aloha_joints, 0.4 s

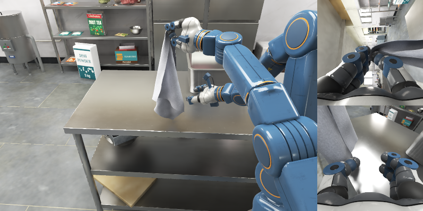R joints 54 -6 -24 136 124 41 -68, 231 -593 150, 71 -57 -42, -63 -78 0, 39, tips 0 -32 116, 15 30 117, -15 31 117. L joints -75 74 8 28 88 -34 -102, 326 -551 433, 71 -71 4, 3 -2 -100, 0, tips 0 13 117, 15 -8 120, -15 -10 120. Torso joints 96. Camera 316 199 635, 7 -82 -56, -100 -7 -2
[-1.315, 1.285, 0.131, 0.487, 1.528, -0.600, -1.780, 0.00, 0.000, 0.013, 0.117, 0.015, -0.008, 0.120, -0.015, -0.010, 0.120, 0.944, -0.104, -0.420, 2.382, 2.160, 0.708, -1.179, 0.34, 0.000, -0.032, 0.116, 0.015, 0.030, 0.117, -0.015, 0.031, 0.117, 0.096]

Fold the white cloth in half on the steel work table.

[-1.315, 1.284, 0.131, 0.489, 1.527, -0.601, -1.778, 0.00, 0.000, -0.012, 0.096, 0.015, 0.012, 0.106, -0.015, 0.013, 0.105, 0.906, -0.100, -0.361, 2.393, 2.295, 0.665, -1.265, 0.34, 0.000, -0.032, 0.116, 0.015, 0.030, 0.117, -0.015, 0.030, 0.117, 0.096]
